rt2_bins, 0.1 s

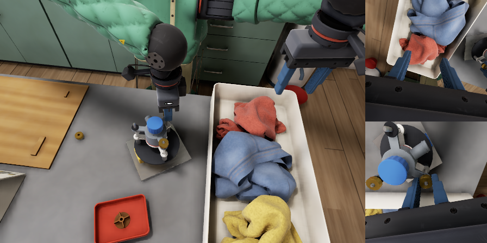R 636 106 981, -1 0 -100, -97 -24 1, 22. L 648 378 1132, -1 0 -100, 17 -99 0, 56. Base. Camera 1002 172 1470, -57 -4 -82, -11 99 3

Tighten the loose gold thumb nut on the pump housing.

0 128 128 128 128 128 128 176 128 128 128 128 128 128 125 128 128 128
